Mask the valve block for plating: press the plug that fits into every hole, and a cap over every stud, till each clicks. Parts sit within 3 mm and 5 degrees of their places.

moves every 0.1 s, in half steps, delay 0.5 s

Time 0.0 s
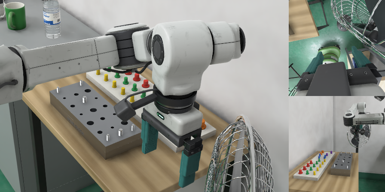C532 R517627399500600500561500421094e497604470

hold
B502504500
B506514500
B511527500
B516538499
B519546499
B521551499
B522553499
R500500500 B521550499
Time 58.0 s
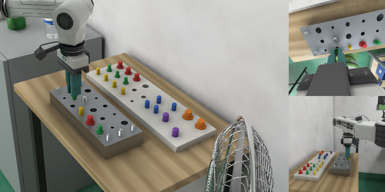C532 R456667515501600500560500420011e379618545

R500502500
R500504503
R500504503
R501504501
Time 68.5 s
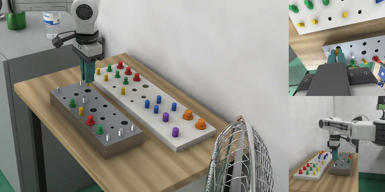C532 R460668536501600500560500420011e378615545

R484508485
R495508494
R500506497
hold
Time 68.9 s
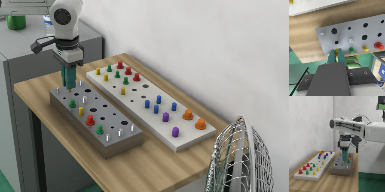C532 R449669527500600500560500420011e368617540

hold
hold
R503502500
R504504499
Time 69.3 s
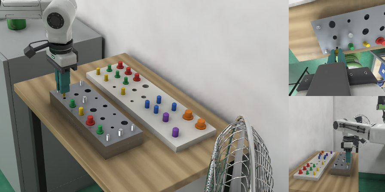C532 R447670525500600500560500420011e367618539

hold
hold
hold
hold
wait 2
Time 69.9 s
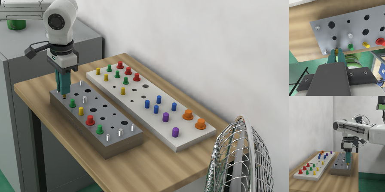C532 R448671525500600500560500420011e367618539

R499498501
hold
hold
R500500500
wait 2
R500502500
R500504500
R500504500
R501506501
R501508501
R500510500
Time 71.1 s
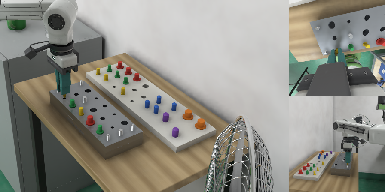C532 R448671525500600500560500420011e367618539

R500512500
R500516500
R500514500
R500510500
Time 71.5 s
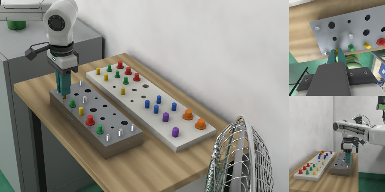C532 R448672525500600500560500420011e367619539

R500508500
R501510501
R501512501
hold
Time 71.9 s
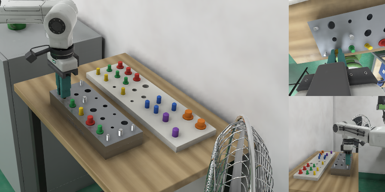C532 R448675525500600500560500420011e367621538

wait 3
R499508501e497496500
R499506501
R499502501
hold
hold
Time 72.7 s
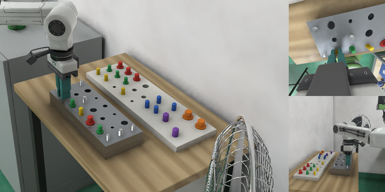C532 R448675525500600500560500420011e367621538

R500500503
hold
R501500501
hold
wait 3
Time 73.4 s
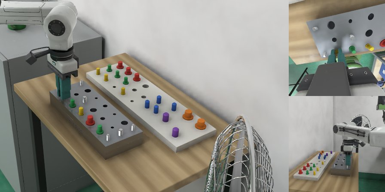C532 R448675525500600500560500420011e367620538

hold
hold
hold
hold
R500498503
hold
hold
hold
R500498503501500499518
hold
hold
hold
R500498500
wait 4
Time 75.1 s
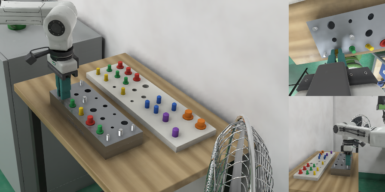C532 R448675525501600500560500420019e366620538

hold
R500494500
R501484501
R504472504
R512466511
R527470524
R544480538
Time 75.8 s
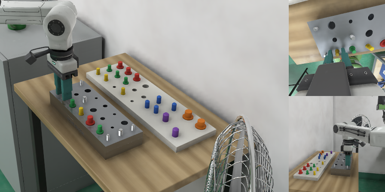C532 R448675525501600500560500420029e366620538

R559490549
R568498555e565490528
R573500561500500500500e569488527
R573500564e569490524
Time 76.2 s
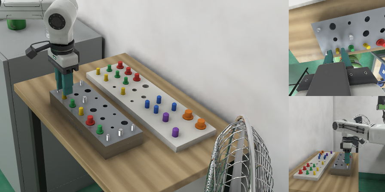C532 R449669527501600500560500420029e369616541

R573498564e571492520
R573498564e571492517
R572498560e571492514
R569504554e569496511
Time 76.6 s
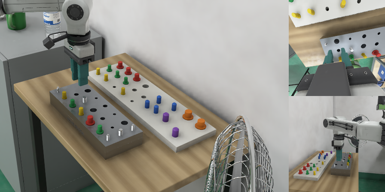C532 R462667538500600500560500420029e383614546

R564518548e563504505
R553534541e555512502
R534544529
R517548517
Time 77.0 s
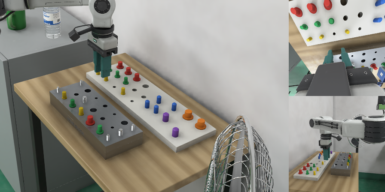C532 R478667551500600499560499420029e398613550

R506540510
R501534504
R500524503
R500514500
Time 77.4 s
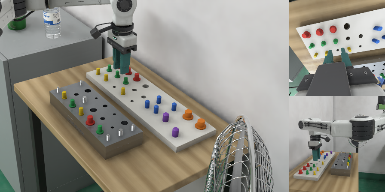C532 R490672560500600499560499420029e409615551

R501506499
hold
hold
hold
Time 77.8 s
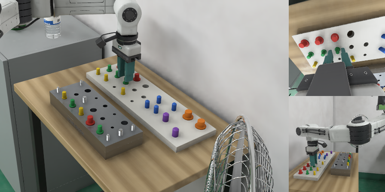C532 R492680562500600500560500420029e410619550

R500498497
R502498493500500500471
hold
hold
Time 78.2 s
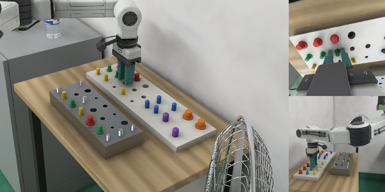C532 R492681562500600500560500420029e410619550

hold
hold
hold
hold
hold
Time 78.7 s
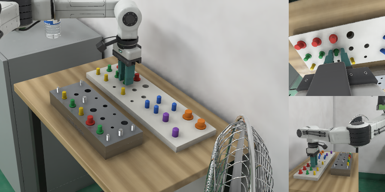C532 R492681561500600500560500420017e411619550

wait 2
R501492499
R501482499
R502466496
R499456493e497472505
R487448485
R467448475
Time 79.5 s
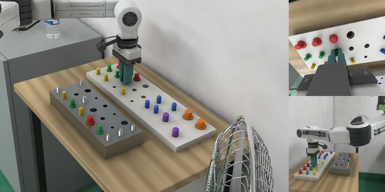C532 R492681561500600500560500420011e411619550

R443462457
R424482442e424498493
R415496434e417504488
R415502431e419506484
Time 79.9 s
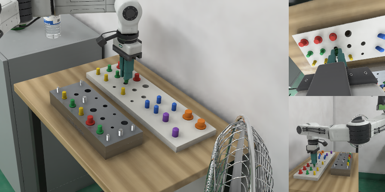C532 R492674560501600500560500420011e409614551

R420504434
R430502439
R441502448
R450504459
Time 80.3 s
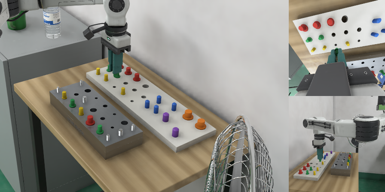C532 R479667551501600501560500420011e394613550

R461506468
R473506476
R484508485
R493508493
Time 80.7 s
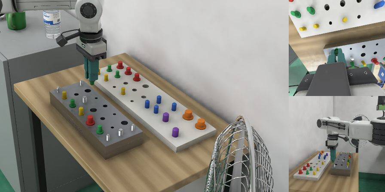C532 R463668538501600500560500420011e380615545

R497506497
hold
R500500500
hold
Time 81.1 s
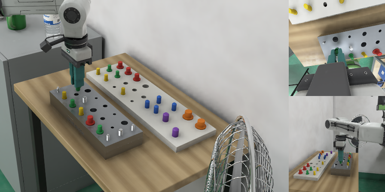C532 R456669531501600500560500420011e374617543

hold
hold
R501502501e501492501
R503502500
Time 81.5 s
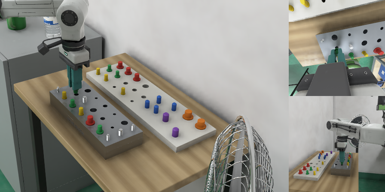C532 R455670531500600500560500420011e374618543

R503502500
hold
hold
hold
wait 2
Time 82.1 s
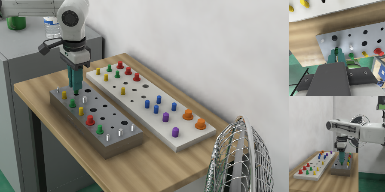C532 R456671531500600500560500420011e375617543

R499502499
R499504501
R499506501
R501508501
R501512499
R501512499
R501514501
R500512503
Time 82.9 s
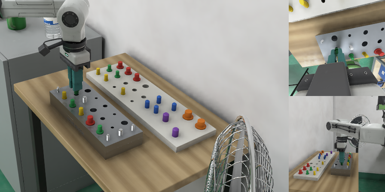C532 R456671531500600500560500420011e374617543

R500510503
R500508503
R500508503
hold
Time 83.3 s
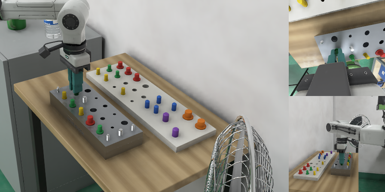C532 R456673531500600500560500420011e374619543

hold
hold
hold
hold
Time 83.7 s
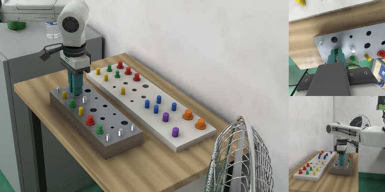C532 R456675531501600499560499420011e374620542

R500510503
R500512503
hold
hold
hold
hold
hold
R500508503
R501506501
R501504501
R503502503
hold
hold
R501500501
hold
hold
hold
hold
R501498501
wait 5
R503496500
hold
hold
hold
R501496501501500499518
hold
hold
hold
R503498500500500500500
hold
R500500500
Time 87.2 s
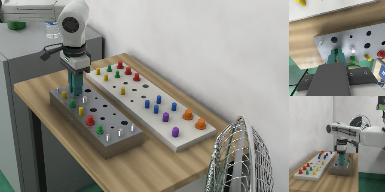C532 R456675531500600500560500420011e374620542

hold
hold
hold
R500492500
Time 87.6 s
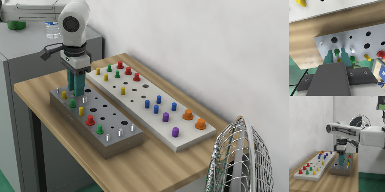C532 R456675531500600500560500420029e375620542

R500484500
R505474506
R513468515
R528470529
R544478538
R557488549e554482522
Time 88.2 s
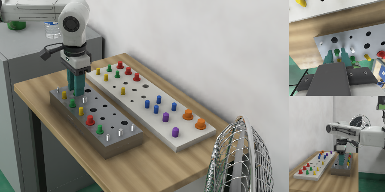C532 R456674531500600500560500420029e375619543

R565492558
R570496561
R573500561
R576498561e574490514
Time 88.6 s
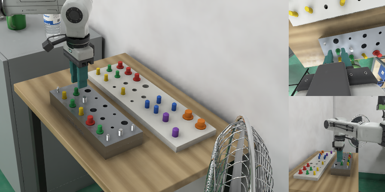C532 R460668535500600500560500420029e380615545

R577498563e577486512
R576498561e577488509
R572502560e576492505
R565516552
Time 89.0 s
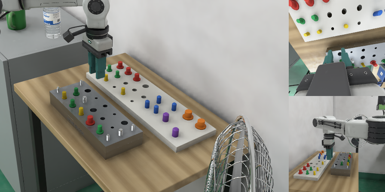C532 R474666547500600499560499420029e394613550

R556532542
R537548526
R520552517
R508546509
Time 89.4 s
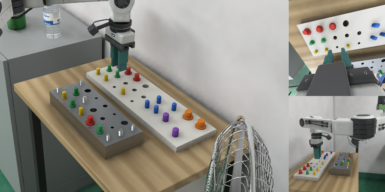C532 R490666560500600499560499420029e411611551

R506536500
R503526497
R499518499
hold
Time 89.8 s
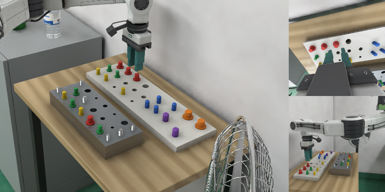C532 R500673568500600499560499420029e420615550

hold
hold
R500502500
R499504501500500500471
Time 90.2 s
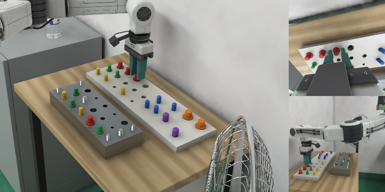C532 R501681568500600500560500420029e421618550

Re499494501
hold
hold
hold
hold
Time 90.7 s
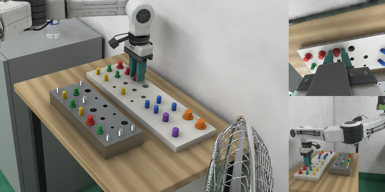C532 R501682568500600500560500420029e421619549

hold
hold
hold
hold
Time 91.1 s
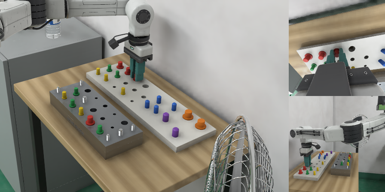C532 R501682569500600500560500420015e421618550

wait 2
R499492501
R499482501
R499468499
R498458494
R490450485
R479448470
R469460444e461482505
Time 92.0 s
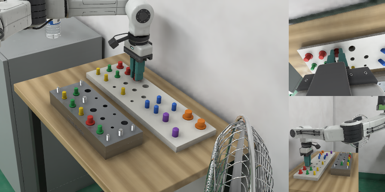C532 R501680569500600500560500420015e421617550

R462478424e454492503
R456494411e452504500
R453502408e455512497
R453500408e459512496
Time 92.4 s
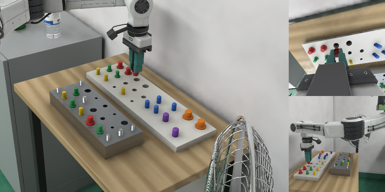C532 R499670565500600500560500420015e417613551

R453498408e466510495
R455500407e475510496
R459502408
R461502420
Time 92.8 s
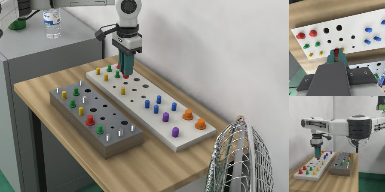C532 R490668548501600501560500420015e407613551

R464500433
R468500440
R472502445
R476504455e497504500
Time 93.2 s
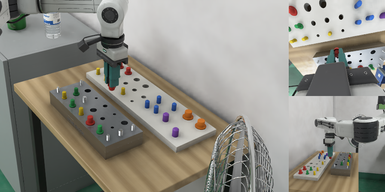C532 R480668529501600500560500420015e401615550

R481508466e499502499
R490508482
R496508493
R499506499
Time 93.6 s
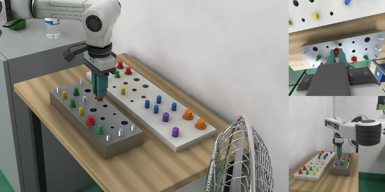C532 R473668516501600500560500420015e399618549

hold
R500500500
hold
hold
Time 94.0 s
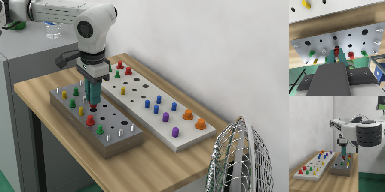C532 R471670511500600500560500420015e398618549

hold
R501502499
R503506500
hold
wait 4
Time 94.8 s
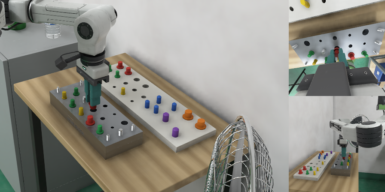C532 R471671511500600500560500420015e399619549

R500502497
R500506497
R500508497
R500508500
R500510500
R499512499
R499514499
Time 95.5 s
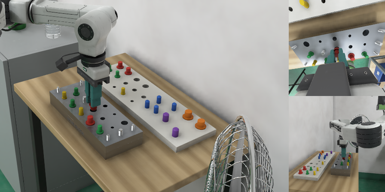C532 R471671511500600500560500420015e399620549

R499512501
R500510500
R500510500
R499510499
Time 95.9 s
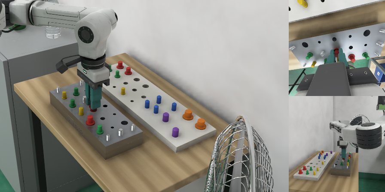C532 R471673511500600500560500420015e398621549

R499512499
R499514499
hold
hold
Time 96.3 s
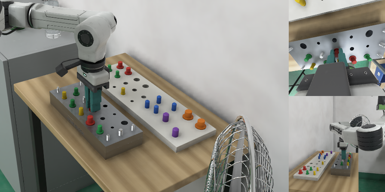C532 R471675511500600500560500420015e398622548

hold
hold
R499510499
R499506499
R499504499
R500502500
hold
hold
R501500499
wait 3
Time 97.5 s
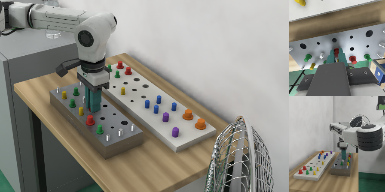C532 R471675511500600500560500420015e398622548

hold
R501498499
hold
hold
hold
hold
R501496499
hold
hold
hold
hold
R501496499500500500514
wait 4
R500498500
hold
hold
hold
R500492500
